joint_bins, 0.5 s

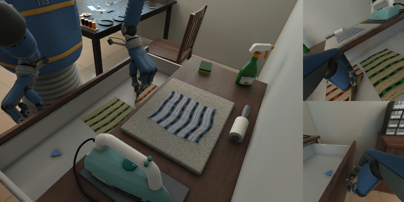R joints 82 7 26 134 52 100 70, 347 -310 46, 53 -3 -85, -5 -100 1, 14, tips 25 40 199, 32 87 200, 11 73 101, -19 70 90. L joints 112 7 12 120 -6 45 -7, 576 143 76, 1 -18 -98, -99 16 -4, 0, tips 27 -64 196, 31 -87 198, 11 -72 101, -19 -69 90. Torso joints 311. Camera 1048 -559 730, -36 66 -65, 84 54 8

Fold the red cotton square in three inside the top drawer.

128 128 128 128 128 128 128 0 128 128 128 128 128 128 128 128 128 128 128 128 115 178 124 122 71 120 138 1 128 128 128 128 128 128 128 128 128 128 128 128 128
